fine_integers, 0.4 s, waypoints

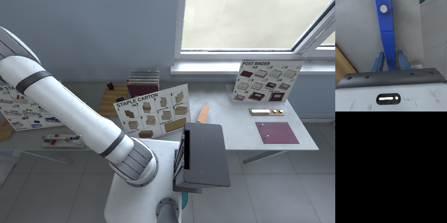R 408 -187 42, 0 0 -100, 14 99 0, 35. Base. Head -85 58. Camera -70 81 793, 5 -53 -85, -100 -9 0
40817,-18670,4200,-2205,-31314,-12,3457,0,0,0,-14833,10106

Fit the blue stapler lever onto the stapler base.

40851,-18619,4173,-2181,-31328,-9,8,4,-1,0,-14710,10126
